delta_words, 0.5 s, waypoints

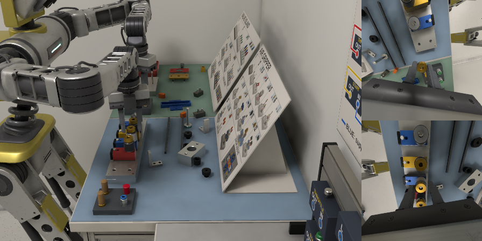R -158 575 1076, 0 100 0, 98 0 21, 35. L -149 547 1282, 0 100 0, -87 0 49, 24. Base. Camera 676, -1 46 89, 100 3 0

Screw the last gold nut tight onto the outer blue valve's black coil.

R down 1 ccw 68 L right 0 close 13 B500500500
